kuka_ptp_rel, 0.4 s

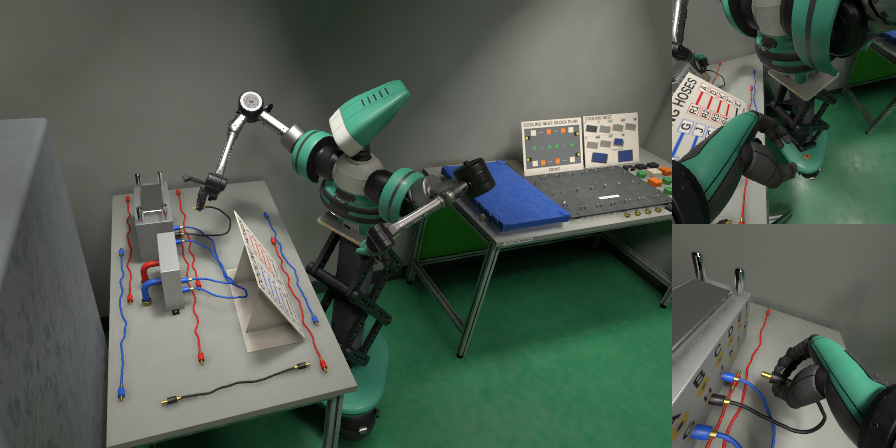R joints -17 121 -5 118 -102 89 -7, 338 -512 1011, 20 -25 -95, -65 -75 7, 13, tips 15 31 124, 24 58 126, 6 60 126, -10 43 56, -22 42 51. L joints -2 132 0 117 -20 88 94, 254 291 1143, -35 20 -92, 32 94 9, 29, tips 15 -25 124, 24 -69 125, 7 -68 125, -10 -40 66, -21 -39 60. Torso joints 321. Base. Camera 1307 917 2093, -65 -51 -56, -65 76 8

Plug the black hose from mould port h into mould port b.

R: PTP_REL {A1 -3.15, A2 -0.11, A3 1.86, A4 0.28, A5 -5.38, A6 -4.21, A7 -3.62}
R: GRIP(0.0)
R: SET_thumb({thumb_x 0.0, thumb_y 4.1, thumb_z -1.0})
R: SET_index({index_x -0.3, index_y -1.9, index_z -1.6})
R: SET_middle({middle_x 0.5, middle_y -2.8, middle_z -0.8})
L: PTP_REL {A1 0.11, A2 -0.03, A3 -0.09, A4 0.05, A5 -0.03, A6 0.01, A7 -0.01}
L: GRIP(29.2)
